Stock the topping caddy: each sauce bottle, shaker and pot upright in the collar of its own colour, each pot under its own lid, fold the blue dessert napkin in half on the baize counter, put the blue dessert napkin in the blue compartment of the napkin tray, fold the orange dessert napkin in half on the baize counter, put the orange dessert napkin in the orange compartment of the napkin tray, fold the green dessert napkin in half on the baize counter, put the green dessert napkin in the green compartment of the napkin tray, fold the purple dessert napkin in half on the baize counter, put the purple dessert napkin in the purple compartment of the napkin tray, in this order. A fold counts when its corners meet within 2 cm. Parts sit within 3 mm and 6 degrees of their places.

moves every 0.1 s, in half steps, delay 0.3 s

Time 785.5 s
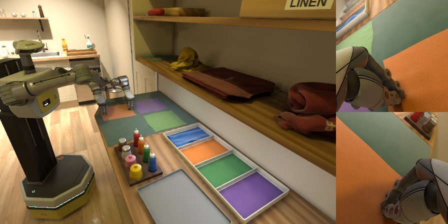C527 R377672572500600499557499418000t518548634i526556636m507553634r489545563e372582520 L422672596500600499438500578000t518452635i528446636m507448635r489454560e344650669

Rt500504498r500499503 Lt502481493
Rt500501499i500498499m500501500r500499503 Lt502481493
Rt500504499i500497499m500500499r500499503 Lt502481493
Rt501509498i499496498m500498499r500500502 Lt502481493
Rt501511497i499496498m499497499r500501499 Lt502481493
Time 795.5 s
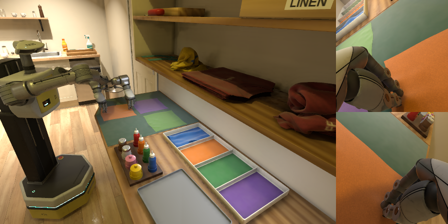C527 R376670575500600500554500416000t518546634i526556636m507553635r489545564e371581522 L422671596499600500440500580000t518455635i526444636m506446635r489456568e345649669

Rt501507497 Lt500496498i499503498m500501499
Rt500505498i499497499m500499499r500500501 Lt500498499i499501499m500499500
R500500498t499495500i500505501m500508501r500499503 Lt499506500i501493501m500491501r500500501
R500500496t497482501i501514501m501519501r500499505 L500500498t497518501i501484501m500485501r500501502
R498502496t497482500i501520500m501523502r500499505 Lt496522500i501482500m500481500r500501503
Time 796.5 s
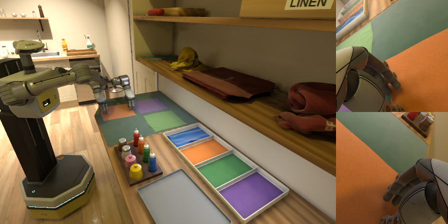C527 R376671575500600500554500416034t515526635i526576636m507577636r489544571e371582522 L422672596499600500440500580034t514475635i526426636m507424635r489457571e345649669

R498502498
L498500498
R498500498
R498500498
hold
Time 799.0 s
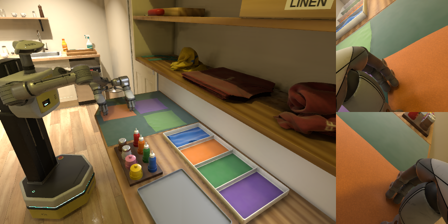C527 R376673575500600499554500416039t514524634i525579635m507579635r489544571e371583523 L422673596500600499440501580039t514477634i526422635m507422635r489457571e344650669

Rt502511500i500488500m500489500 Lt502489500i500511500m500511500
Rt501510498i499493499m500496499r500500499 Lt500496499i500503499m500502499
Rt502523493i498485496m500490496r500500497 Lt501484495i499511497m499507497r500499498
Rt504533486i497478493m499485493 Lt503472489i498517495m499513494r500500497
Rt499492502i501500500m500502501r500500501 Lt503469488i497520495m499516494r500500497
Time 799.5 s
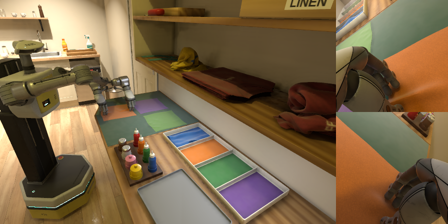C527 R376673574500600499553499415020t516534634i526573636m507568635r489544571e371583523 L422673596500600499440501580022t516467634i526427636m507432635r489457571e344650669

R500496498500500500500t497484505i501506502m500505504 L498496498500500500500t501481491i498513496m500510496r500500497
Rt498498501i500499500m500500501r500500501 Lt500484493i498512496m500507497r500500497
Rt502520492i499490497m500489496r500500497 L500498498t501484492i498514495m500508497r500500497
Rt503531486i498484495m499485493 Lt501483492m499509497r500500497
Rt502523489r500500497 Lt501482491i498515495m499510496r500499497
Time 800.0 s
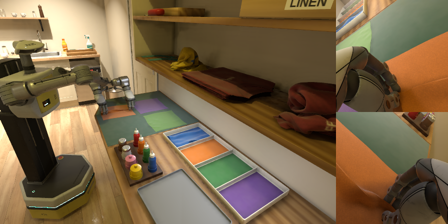C527 R376673575500600499554499416012t516537633i525567635m506565635r489544571e371583523 L422673596500600498440501580000t519449629i525436634m507441631r489456567e344650669

Rt500514494i498492497m500494497r500500497 Lt500488495i498512497m499506498r500499497
Rt500507498i499495499m500498500r500500497 Lt499495499i499508498m500503499r500499497
Rt499502500i499497500m500500501r500500497 Lt499499501i499506499m500501501
Rt499498501i500498500m500501501r500501497 Lt498503502i499503499m500499501r500499498
R498500498t499497502i500499500m501502501r500501497 L498502498t498505502i499503500m500499501r500498499
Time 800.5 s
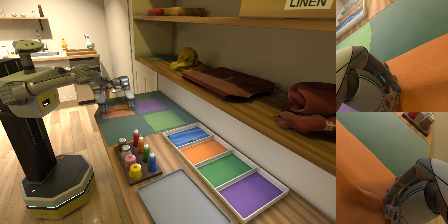C527 R376673574500600499554499416000t519549630i525562634m506557632r489544565e371583523 L422673596500600499440501580000t519450630i526437635m506443632r489456562e344650669

R498504498t499496502m501502501 L498504498t498505502i499502500r500499501
R498506498t499496501i500501500r500501501 Lt499505502i500501500m500499501r500500503
Rt499496501m500501501r500500503 L498506500t499504502r500501504
Rr500500504 Lt499503501r500501504
Rm500501501r500499503 Lr500501504
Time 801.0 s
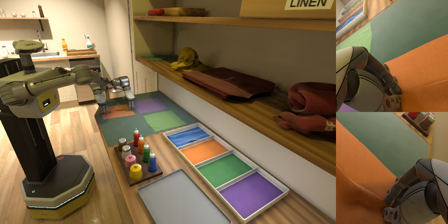C527 R376673574500600499553499416000t518544633i525561634m507560634r489545562e371584523 L422673596500600499440501580000t518455633i525439635m506441634r489454562e344650669

Rt499496501i501502501r500499503 Lr500501503
Rr500499503 Lt499502500r500501503
hold
Rr500500502 Lt499502501
Lr500500501
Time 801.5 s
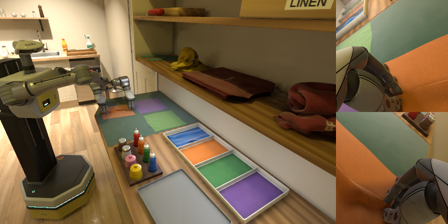C527 R376673574500600499553499416001t517543633i525562634m507560634r489544568e371584523 L422673596500600498440501580002t517458633i525438635m506440635r489456568e344650669

Rm500502501
Rr500500501 Lr500500501
hold
Rt499497501
hold
hold
R498504498
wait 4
Rt499500500i500500501m500499500 Lt500499500i500502500m500501500
Rt500506499i499498500m500497499r500500498 Lt500493498i499504499m500504499r500500498
Rt501512496i499495498m500494497r500500497 Lt501487495i499507498m500507497r500500497
Rt501513496i499494498r500500497 Lt501486494i499508497m500507496r500500497
Rt500511496m499495498r500500497 Lt501487495i499508497m500506497r500500497
R496502500t500510496r500500497 L496504500t501489496r500500497
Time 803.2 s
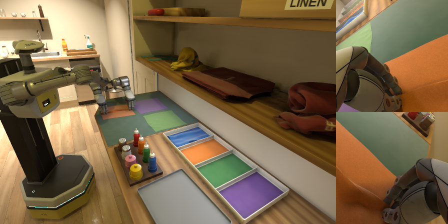C527 R376673574500600499553499415000t518546632i525561634m507558634r489544568e371584523 L423673596500600498440501580000t518455633i525439635m506442634r489456568e344650669

Rt500510496r500500497 L498502500t501489496r500499497
R498500500t500510496i499494498m500495498r500501497 Lt501489496r500499497
Rt500510496r500501497 Lt501489496r500499497
Rt500510496 L498500500t501489496
R496498498t500511496r500501498 Lt501489496r500499498
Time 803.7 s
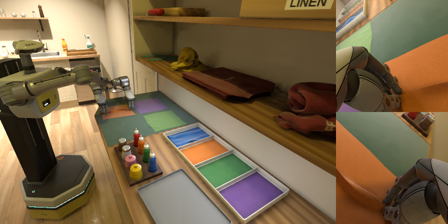C527 R376673574500600499553499416000t518547632i525561634m506557634r489544564e371583523 L422673596500600498440501580000t518454633i526439635m507443634r489455563e344650669

Rt500511496 Lt501489496
Rt500511496i499494498r500501499 Lt501489495r500499499
Rt500511496r499501499 Lt501489495
Rt500511496i499493498m500495498 Lt501489495
Rt501511496 Lt501489496
Rt501511496m499494498 Lt501489496
Rt501512495m499494497 Lt501489496
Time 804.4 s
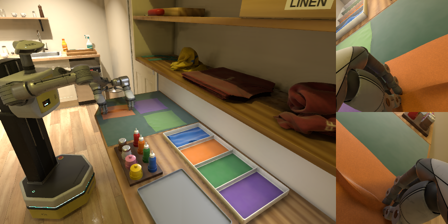C527 R376673574500600499554499416000t518547633i526560635m507557634r488546560e371583523 L422673596500600499440501580000t518453632i526440635m507443634r489454560e344650669

R498496498t501512495 L498496498t501489496
R498492498t501512495i498493497m500494497 L498492498t501489496
R500490498t501512495 L498490498t501489496
R500488498t501512495 L498486498t501489496
R498484498t501512495 L498482498t501489496
R496480498t501512495 L500480498t501489496i498507498
R498480498t501512495 L498482498t501489496
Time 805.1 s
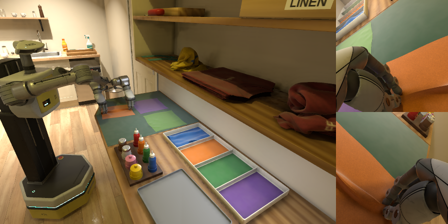C527 R376671574500600499554499416000t518547633i525560635m507557634r488546560e371582522 L422671596500600499440501580000t518453633i526440635m507443634r489454560e345649669

R500482498t501512495 L498484498t501489495
R500486496t501512495 L498486498t501488495i499508497m499506497
R498490496t501512495 L498488498t501488495
Rt501512495 Lt501488495
Rt501512495 Lt501488496
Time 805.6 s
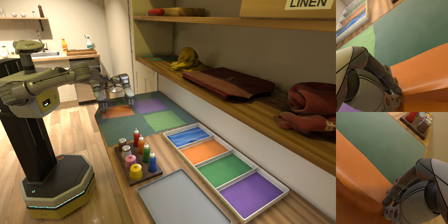C527 R376667574500600499554499416000t518547633i525560635m507557634r488546560e371579522 L422667596500600499440501580000t518453633i525441635m507444634r489454560e346647669

Rt501512495 Lt501488496
Rt501512495 Lt501488496
R498492498t501512495 L498494498t501488495
R498480500500500498500t501512495 L496482498500500498500t501488495
R498466500498500498500t501512495 L496468498t501488495
R498454500496498498500t501512495 L498454498498498498500t501488495
R502444496496498496500t501512495e480446505 L500446496496498496500t501488495
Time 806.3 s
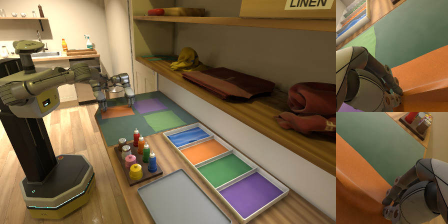C527 R376666574500600499554499416000t518547633i525560635m507557634r488546560e370578521 L422666596500600499440501580000t518453633i526441635m506444634r489454560e346646669

R505440488494498494500t501512495e474436504 L503442488494498494500t501488495
R507438480492498495500t501512495e480444495 L505438478494498494500t501488495
R510442469490498495500t501512495e477444489 L506438472492498495500t501488495
R516448461490498495500t501512495e475442488 L510442465492498493500t501488495
R517456455492498495500t501512495e483454479 L514452461492498493500t501488495
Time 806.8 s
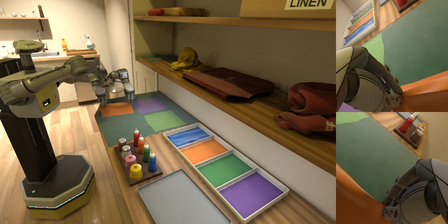C527 R377653573503600495555494416000t518547633i525560635m507557634r488546560e366565521 L423654594503600495439506579000t518453633i526441635m506444634r489454560e349641669

R521466451494498494500t501512495 L519460455492498493500t501488495
R525476444494498496500t501512495 L523474448494498494500t501488495
R528484442494498496500t501512495 L525482444496498496500t501488495
R526488440496498496500t501512495 L524486442496498496500t501488495
R526490438496498496500t501512495 L524488442496496496500t501488495
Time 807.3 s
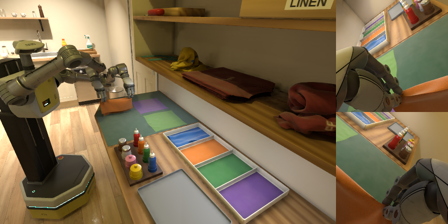C527 R382641562508599488556485418000t518547633i525560635m507557634r488546560e362554514 L427641584509599488438515577000t518453633i526441635m506444634r489454560e356639663

R526490436496498496500t501512495 L526490440496496496500t501488495
R526490438496498496500t501512495 L526492440496498496500t501488495
R526492438496498498500t501512495 L528492440t501488495
R528496438t501512495 L528494440498498496500t501488495
R530496438t501512495 L528496440t501488495
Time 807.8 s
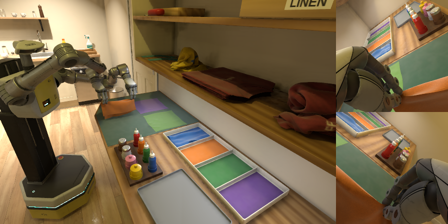C527 R390639546511598484557481420000t518547633i525560635m507557634r488546560e363550501 L435639569511598485437519575000t518453633i526441635m506444634r489454560e364638651

R528496440t501512495 L527498444t501488495
R523494446t501512495 L523498450t501488495
R517496459t501512495 L518496461t501488495
R510496473t501512495 L510496471t501488495
R505498484t501512495 L505496484t501488495
